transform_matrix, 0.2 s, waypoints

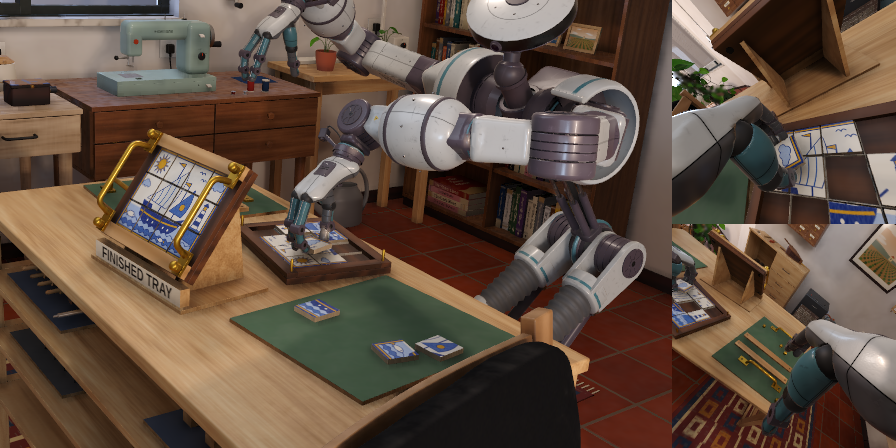R 560 -430 294, 0 -1 -100, 98 20 0, 119, tips 21 -14 152, 30 130 154, 6 130 155. L 733 94 61, 1 2 -100, -94 -34 -1, 54, tips 20 -20 153, 30 -94 155, 6 -94 155. Base. Camera 1640 1587 693, -51 -79 -32, -85 52 8
right matrix: -0.205 0.979 -0.002 0.560 0.979 0.205 -0.006 -0.430 -0.005 -0.003 -1.000 0.294; gripper: 0.119; thumb: 0.021 -0.014 0.152; index: 0.030 0.130 0.154; middle: 0.006 0.130 0.155
left matrix: 0.341 -0.940 0.009 0.733 -0.940 -0.341 0.019 0.094 -0.015 -0.015 -1.000 0.061; gripper: 0.054; thumb: 0.020 -0.020 0.153; index: 0.030 -0.094 0.155; middle: 0.006 -0.094 0.155
base: 0.000 0.000 0.000

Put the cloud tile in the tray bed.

right matrix: -0.205 0.979 0.000 0.560 0.979 0.205 -0.004 -0.430 -0.004 -0.001 -1.000 0.294; thumb: 0.021 -0.013 0.152
left matrix: 0.589 -0.808 -0.009 0.735 -0.808 -0.589 0.032 0.058 -0.031 -0.011 -0.999 0.061; gripper: 0.039; thumb: 0.020 -0.026 0.152; index: 0.030 -0.089 0.154; middle: 0.006 -0.092 0.154
